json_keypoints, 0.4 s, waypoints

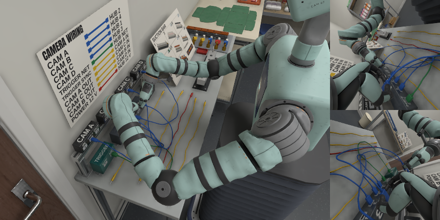R 523 0 117, 27 0 -96, -3 100 -1, 6, tips 15 26 91, 15 51 91, 5 38 52. L 516 126 159, 22 0 -98, 3 100 0, 3, tips 15 -28 91, 15 -49 92, 6 -38 53. Base. Camera 185 638 829, 24 -65 -72, -94 -35 0
{"right": {"points": [490.6, -0.1, 233.0, 522.9, -12.8, 117.4, 522.2, 13.0, 117.3], "thumb": [14.6, 26.3, 90.6], "index": [15.3, 51.1, 91.4], "middle": [5.4, 38.4, 52.1]}, "left": {"points": [489.6, 126.5, 276.2, 516.2, 137.6, 159.2, 515.5, 115.0, 159.1], "thumb": [14.7, -28.0, 90.9], "index": [15.5, -48.9, 92.2], "middle": [5.7, -37.6, 52.8]}, "base": [0.0, 0.0, 0.000]}

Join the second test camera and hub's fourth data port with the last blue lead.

{"right": {"points": [493.4, -18.9, 168.4, 526.7, -28.2, 53.0, 526.2, -8.3, 53.0], "thumb": [16.3, 40.8, 83.1], "index": [18.0, 36.9, 83.0], "middle": [5.5, 38.4, 52.0]}, "left": {"points": [537.6, 106.1, 264.2, 565.0, 116.0, 147.4, 564.3, 96.0, 147.2], "thumb": [16.7, -44.0, 81.9], "index": [18.3, -34.2, 82.6], "middle": [5.7, -37.6, 52.7]}, "base": [-0.1, 0.0, 0.000]}
